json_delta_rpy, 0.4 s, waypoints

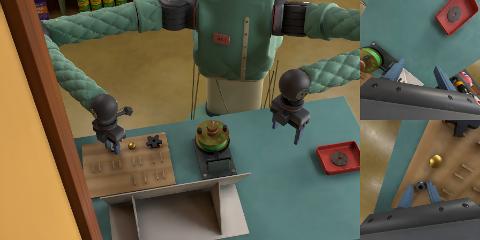R 678 -368 20, 0 0 -100, 50 87 0, 34. L 689 211 203, 0 0 -100, 61 79 0, 75. Camera 1808 104 1514, -65 -13 -75, -16 99 -4

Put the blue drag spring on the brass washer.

{"right": {"position": {"x": -0.3, "y": 2.0, "z": 0.0}, "rotation": {"roll": -0.3, "pitch": -0.1, "yaw": 0.0}, "grip": 0.32}, "left": {"position": {"x": -0.3, "y": 0.7, "z": 0.1}, "rotation": {"roll": -0.1, "pitch": 0.0, "yaw": 0.0}}}
